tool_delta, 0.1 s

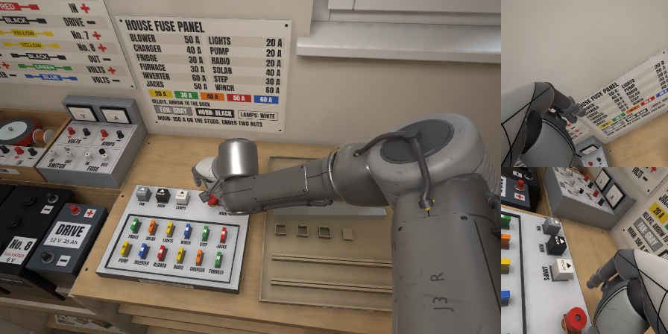R -122 636 449, 0 100 -2, -68 2 74, 69, tips 9 -7 134, 16 109 135, 7 47 80, -11 43 72. L -247 92 437, 0 100 0, -2 0 -100, 104, tips 9 10 133, 25 -112 135, 7 -113 135, -11 -113 131. Base. Camera 711, -2 76 65, 100 3 0

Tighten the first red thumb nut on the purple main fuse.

R500500500500500500495t501505500i500496500m500500500r500500500 L500500500 B500500500
